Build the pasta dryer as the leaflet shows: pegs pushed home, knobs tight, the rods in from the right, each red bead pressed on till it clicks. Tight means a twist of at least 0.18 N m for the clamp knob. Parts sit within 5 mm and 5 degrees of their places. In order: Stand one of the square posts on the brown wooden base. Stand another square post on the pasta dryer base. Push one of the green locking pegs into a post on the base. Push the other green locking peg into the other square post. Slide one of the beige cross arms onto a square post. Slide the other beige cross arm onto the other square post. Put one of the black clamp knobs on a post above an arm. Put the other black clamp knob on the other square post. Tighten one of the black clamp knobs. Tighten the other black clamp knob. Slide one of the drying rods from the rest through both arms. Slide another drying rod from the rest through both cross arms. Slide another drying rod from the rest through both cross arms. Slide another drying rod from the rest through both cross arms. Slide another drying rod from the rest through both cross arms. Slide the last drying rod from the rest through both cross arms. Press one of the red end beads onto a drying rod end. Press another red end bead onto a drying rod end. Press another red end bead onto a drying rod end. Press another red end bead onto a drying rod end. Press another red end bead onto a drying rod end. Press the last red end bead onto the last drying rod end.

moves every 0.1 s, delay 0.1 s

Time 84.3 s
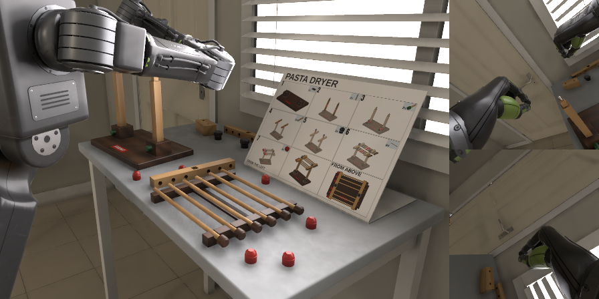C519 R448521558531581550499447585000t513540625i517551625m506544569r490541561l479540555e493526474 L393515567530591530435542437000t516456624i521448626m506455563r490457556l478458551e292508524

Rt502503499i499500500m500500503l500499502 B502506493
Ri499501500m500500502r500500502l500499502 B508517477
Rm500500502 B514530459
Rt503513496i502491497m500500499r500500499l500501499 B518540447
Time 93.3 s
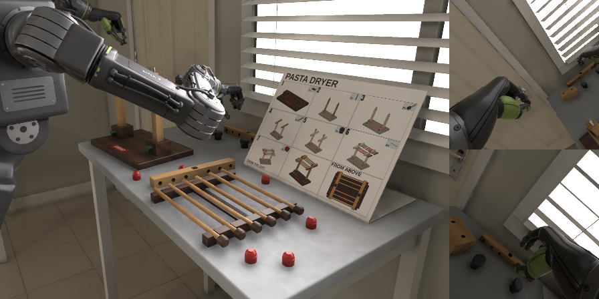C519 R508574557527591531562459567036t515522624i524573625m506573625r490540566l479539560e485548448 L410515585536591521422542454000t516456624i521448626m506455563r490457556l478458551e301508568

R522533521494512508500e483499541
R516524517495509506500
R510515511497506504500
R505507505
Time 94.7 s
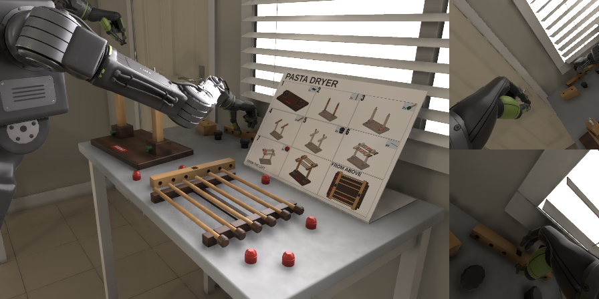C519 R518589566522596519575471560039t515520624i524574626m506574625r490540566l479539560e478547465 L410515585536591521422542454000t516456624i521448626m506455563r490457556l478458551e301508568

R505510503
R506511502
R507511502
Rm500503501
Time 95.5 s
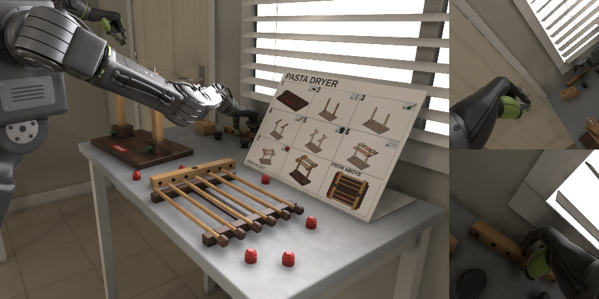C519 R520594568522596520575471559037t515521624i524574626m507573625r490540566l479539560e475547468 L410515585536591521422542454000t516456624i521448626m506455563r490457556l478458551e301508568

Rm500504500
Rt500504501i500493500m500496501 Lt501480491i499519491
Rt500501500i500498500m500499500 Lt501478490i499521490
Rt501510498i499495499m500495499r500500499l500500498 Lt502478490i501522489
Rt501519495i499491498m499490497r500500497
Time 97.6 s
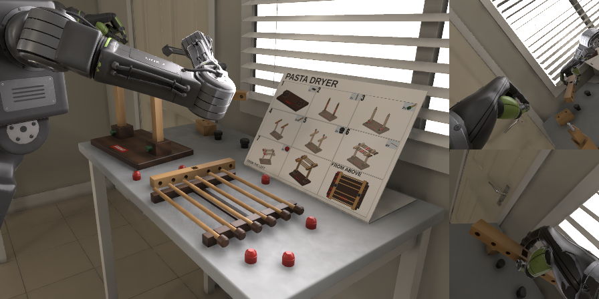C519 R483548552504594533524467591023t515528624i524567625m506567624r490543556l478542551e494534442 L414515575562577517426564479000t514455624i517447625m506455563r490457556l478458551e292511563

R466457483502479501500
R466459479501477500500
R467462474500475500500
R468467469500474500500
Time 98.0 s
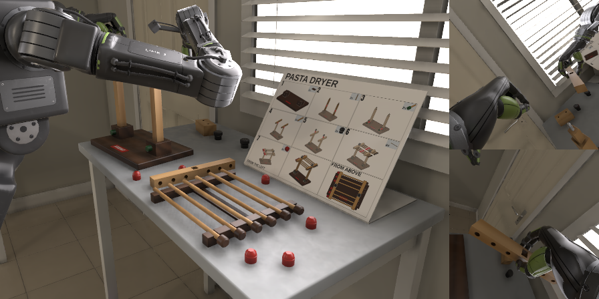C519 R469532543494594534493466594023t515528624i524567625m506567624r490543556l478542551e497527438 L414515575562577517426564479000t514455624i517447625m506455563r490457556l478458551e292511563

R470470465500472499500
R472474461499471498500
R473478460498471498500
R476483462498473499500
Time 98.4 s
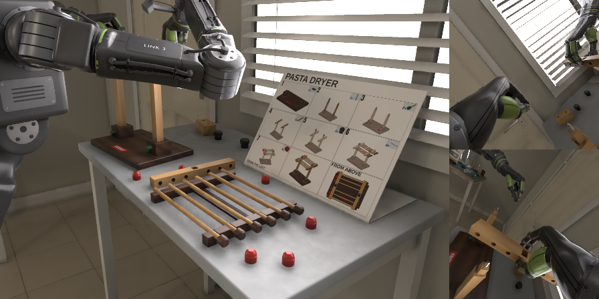C519 R456522526484595527454468583023t515528624i524567625m506567624r490543556l478542551e498523433 L414514575562577517426564479000t514455624i517447625m506455563r490457556l478458551e292511563

R478488466499476499500
R485500477499484499500
R493509488499492500500
R498508495
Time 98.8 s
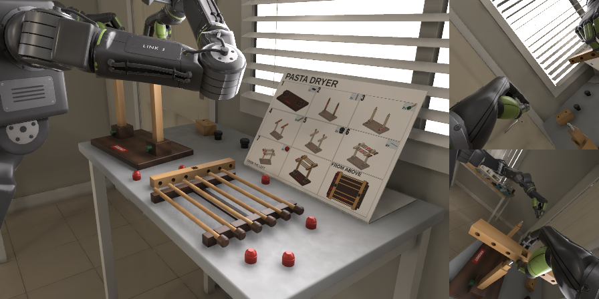C519 R449522516480596522435470570023t515529624i524567625m506567624r490543556l478542551e498524431 L414514575562577517426564479000t514455624i517447625m506455563r490457556l478458551e292511563

R499502498
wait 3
R500499499
hold
hold
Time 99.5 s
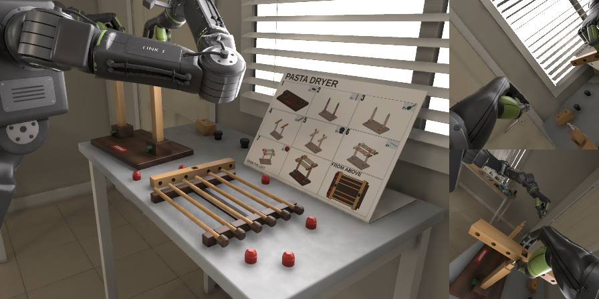C519 R449523516479595521435470570023t515529624i524567625m506567624r490543556l478542551e498524431 L414515575562577517426564479000t514455624i517447625m506455563r490457556l478458551e292511563

R500499499
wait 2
R499500500499500498500
R498501500497499496500
R498501500496499495500
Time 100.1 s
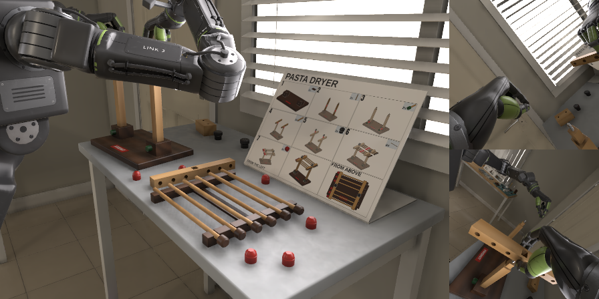C519 R449523516482596519433474570023t515529624i524567625m506567624r490543556l478542551e498523433 L414514575562577517426564479000t514455624i517447625m506455563r490457556l478458551e292511563

R499501500497500496500
hold
R500499498500500499500
hold
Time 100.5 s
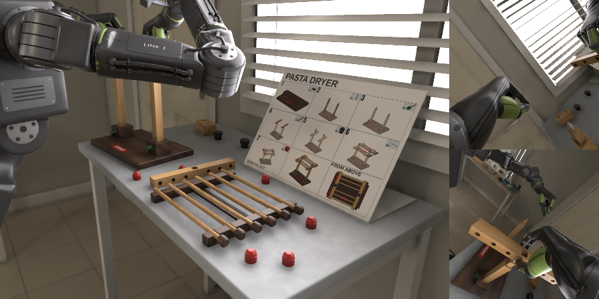C519 R449524516486598516432478570023t515529624i524567625m506567624r490543556l478542551e498522434 L414515575562577517426564479000t514455624i517447625m506455563r490457556l478458551e292511563

hold
hold
R500503499
R500507498
R499509498
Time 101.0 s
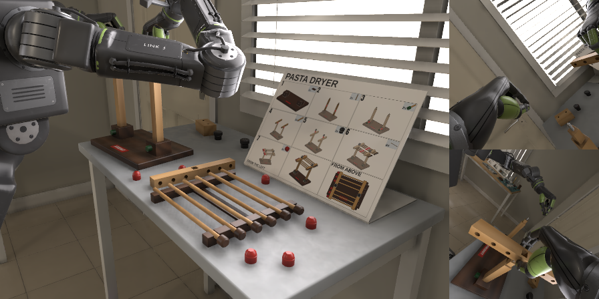C519 R449525516486598516432478570023t515529624i524567625m506567624r490543556l478542551e498523434 L414515575562577517426564479000t514455624i517447625m506455563r490457556l478458551e292511563

R499508498
R500506498
R500505498
R500505499
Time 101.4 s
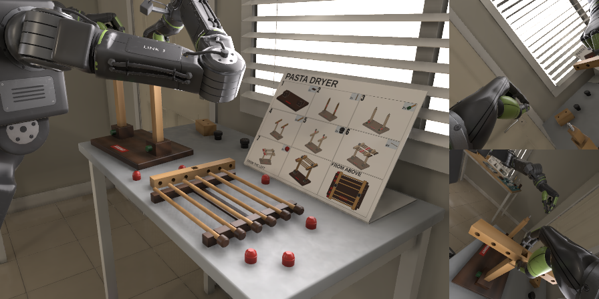C519 R449529516486598516432478570023t515529624i524567625m506567624r490543556l478542551e498525432 L414515575562577517426564479000t514455624i517447625m506455563r490457556l478458551e292511563

R500504499
R500502499
hold
R499499498
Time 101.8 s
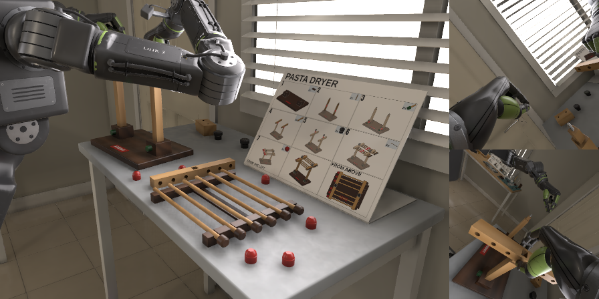C519 R449530516486598517432478570023t515529624i524567625m506567624r490543556l478542551e497526432 L414515575562577517426564479000t514455624i517447625m506455563r490457556l478458551e292511563

hold
hold
R500499499
R500500499
R500505499499499500500
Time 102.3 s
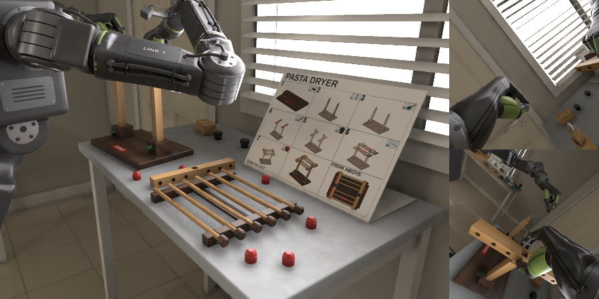C519 R449531516486598517432478570023t515529624i524567625m506567624r490543556l478542551e497526432 L414515575562577517426564479000t514455624i517447625m506455563r490457556l478458551e292511563

R499510499498498500500
R499509499499498500500
R500505499500498500500
R500502499
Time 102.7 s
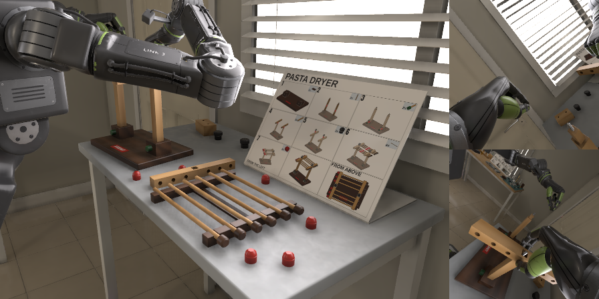C519 R449534516485598515430479569023t515529624i524567625m506567624r490543556l478542551e497527432 L414515575562577517426564479000t514455624i517447625m506455563r490457556l478458551e292511563

R499500499500499500500
hold
hold
R500500498t501515495i499492498m500494498 L493496500501498503500
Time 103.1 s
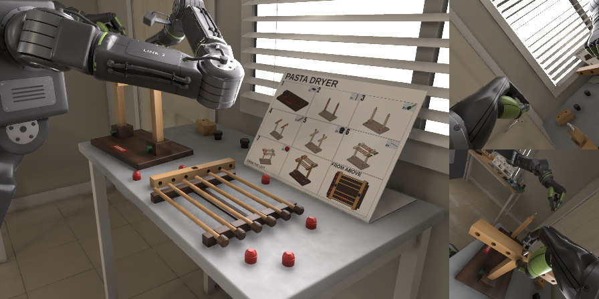C519 R449535516485598514430479568023t515529624i524567625m506567624r490543556l478542551e497528432 L414514575562577517426564479000t514455624i517447625m506455563r490457556l478458551e292511563

R500501498t500505499i500497500m500498500 L485491501502494507500
Rt500499500i500501500m500501500 L476485501503489512500
R500499498t500497500i500503500m500503500e501496499 L468482502503485516500
R502490497t500495500i500505500m500505500 L463480504503483518500
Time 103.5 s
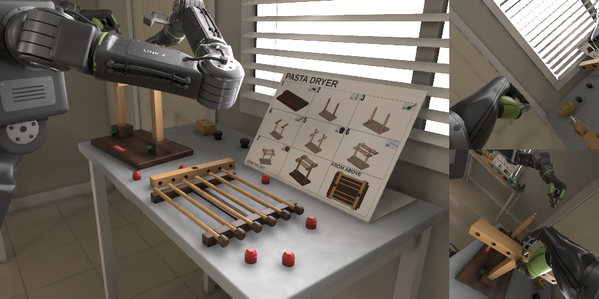C519 R449535516485598514430479568026t515527624i524568625m506569625r490543556l478542551e497527432 L406511577549583526422555472000t514455624i517447625m506455563r490457556l478458551e290508562

R505480494t500488500i500511500m500510500r500498504l500499501 L460479506503481519500
R513479484501502501500i500508500m500508500r500499504l501498505 L458482511502482519500
R523484473502504501500t500494500i500504500r500498507l500499504 L458488517500485516500
R531496463502506502500l500499502 L465501527497492507500
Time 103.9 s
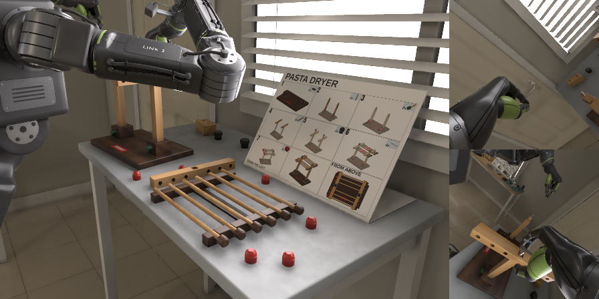C519 R453528512485598516431478569047t515516624i524578625m507578625r490541560l479540554e498524425 L387503582517591538419535452000t514455624i517447625m506455563r490457556l478458551e292503562

R533509458502506502500r500500503l500500502 L475514535494500497500
R530524462502505502500r500500502 L488523535492507489500
R525536469502505502500r500500502 L499524530492510485500
R520545476501504501500r500500502l500500502 L503519522494508487500
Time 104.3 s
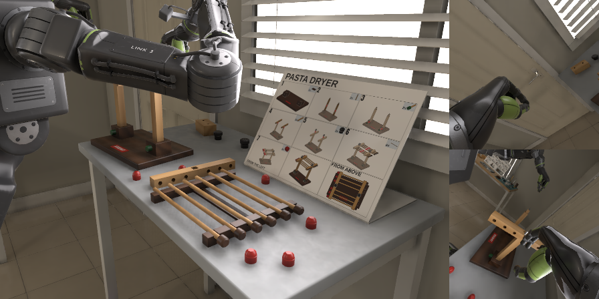C519 R467535496483596521438473574048t515516624i524578625m507579625r490540564l478540557e493523398 L379510595524593528420536451000t514455624i517447625m506455563r490457556l478458551e280506553

R517550480 L504513515496505491500
R515551482500502500500r500500501 L502506507499503495500
R514551482501502501500l501500501 L501501501500501498500
R513551481501502501500 L500499498
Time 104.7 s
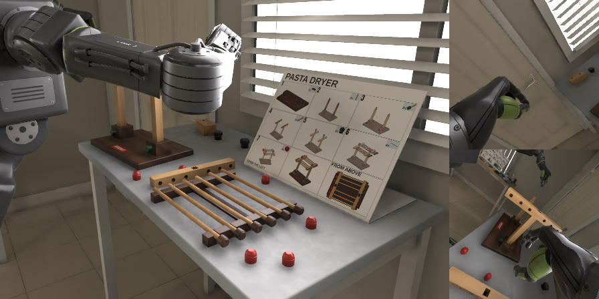C519 R474556488483596522442472577047t515516624i524578625m507579625r490540566l478540558e487519386 L380515601537591521421542455000t514455624i517447625m506455563r490457556l478458551e278506551

R513551481501502500500
R513548483501502500500l500499501
R512545484501502501500
R509535488e499503499
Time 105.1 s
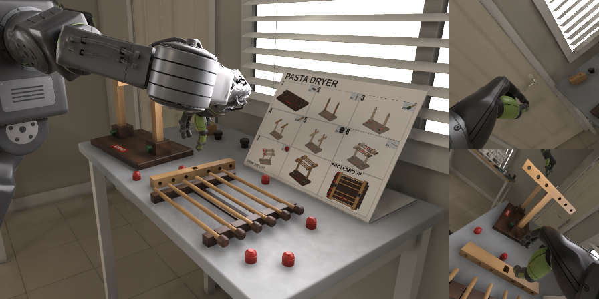C519 R480578481482595525445470578047t515516624i524578625m507579625r490540566l479539560e485520382 L381515600537591521422542455000t514455624i517447625m506455563r490457556l478458551e278506551

R505523491500501500500e500502501
R503510496500501499500
hold
hold
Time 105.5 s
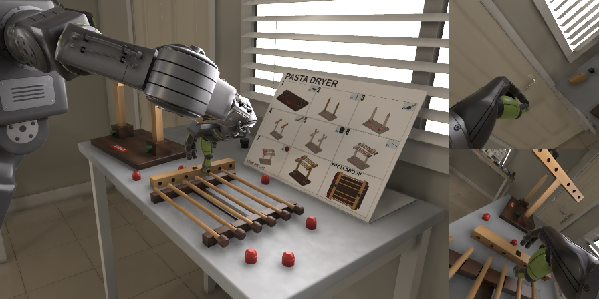C519 R482587478482595525447469579047t515516624i524578625m507579625r490540566l479539560e485521383 L381515600537591521422542455000t514455624i517447625m506455563r490457556l478458551e278506551

hold
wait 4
R499498500
hold
hold
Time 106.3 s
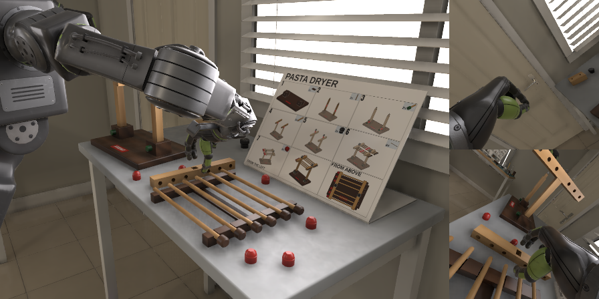C519 R482587478483595525446469579047t515516624i524578625m507579625r490540566l479539560e485521383 L381515600537591521422542454000t514455624i517447625m506455563r490457556l478458551e278506551

hold
R497504502t500505500i500495500m500496500
R495508505
R494511507i500495500m500496500
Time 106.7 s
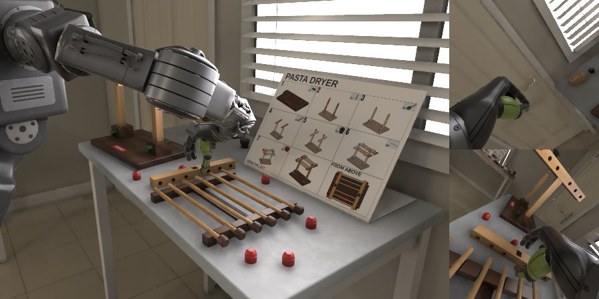C519 R481589479482595525446469579041t515519624i524574625m507576625r490540566l479539560e485523383 L381515600537591521422542455000t514455624i517447625m506455563r490457556l478458551e278506551

R495512507t500503500i500497500m500496500
R495511505t500504500m500498500r500500499l500500499
R496509503t500502500m500498500r499500500l500501500
Rt500505500i500497500m500498500r500500499l500500499
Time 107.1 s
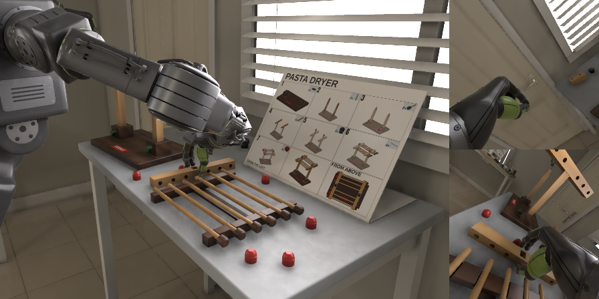C519 R479594482482595525446469579034t515523624i524571625m506572625r490540566l478539559e485528386 L381515600537591521422542454000t514455624i517447625m506455563r490457556l478458551e278506551

R499501500t500499500i500501500m500501500r500500501l501500500
Rt500505500i500497500m500498500r500500499l501500499
Rt500498500i500501500m500500501r500500501l500500501
hold
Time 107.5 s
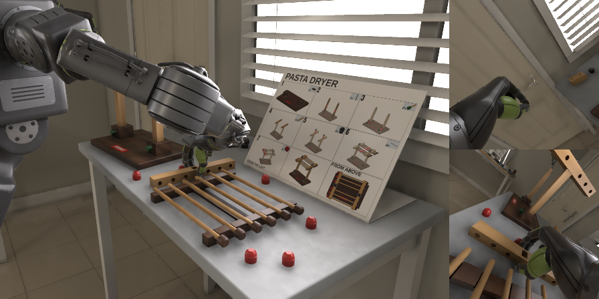C519 R479594482482595525446469579030t515525624i524569625m506571625r490540566l479539559e485528386 L381515600537591521422542455000t514455624i517447625m506455563r490457556l478458551e278506551

hold
Rt500503500i500495500m500494500
R500499499i500495500
Ri500495500m500494499
Rt499500500i500499500m500499499r500500499
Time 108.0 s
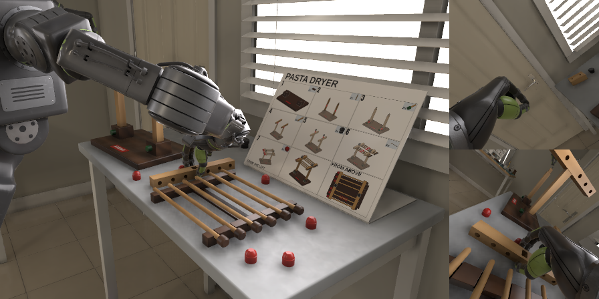C519 R479594482482595525446469579027t515525624i524567625m507567626r490540567l478539560e485528386 L381515600537591521422542454000t514455624i517447625m506455563r490457556l478458551e278506551

Rt500509498i499496499m500496498r500500498l501500498
Rt501517496i499492498m499492497r500500497l501500497
Rt502522493i499490497m499489496r500500497
Rr500500497l501500497
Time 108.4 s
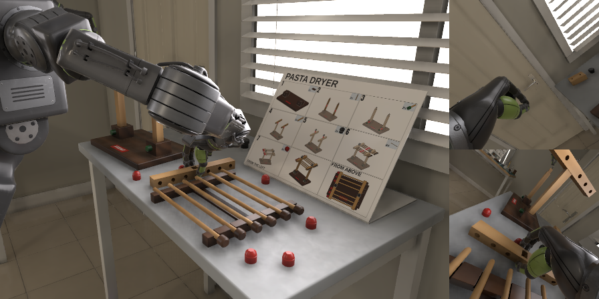C519 R479594482483595525446470579024t515526624i524566625m506566625r490540564l479539558e485528386 L381515600537591521422542454000t514455624i517447625m506455563r490457556l478458551e278506551

R501494498t502522493i498489497m500489496r500500497
R503485494r500500497l501501498
R501472495r500500497l500500498
R494459500l500500498
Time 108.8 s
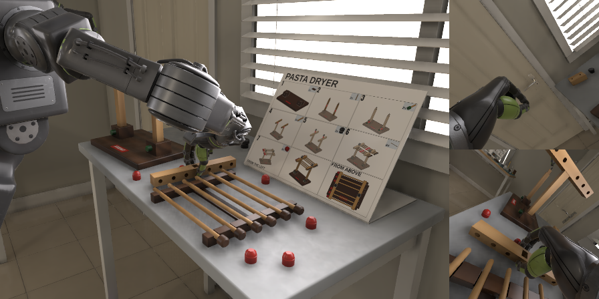C519 R480590481483595525447470579023t515527624i523565625m507565625r490540561l479540555e485523384 L381515600537591521422542454000t514455624i517447625m506455563r490457556l478458551e278506551

R488451506500499500500r500501497l500500498
R483448511500498500500
R481448513500498500500
R481448514r499501499l500501499
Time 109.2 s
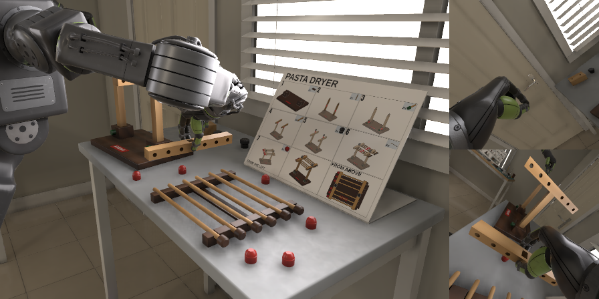C519 R475569484482595524445470578023t515527624i523565625m507565625r490541558l479540553e486517383 L381515600537591521422542454000t514455624i517447625m506455563r490457556l478458551e278506551

R482448514500499500500
R482448514500498500500
R481449514i499490497m499490497r500501499l500501499
R479449515500499501500e513509527
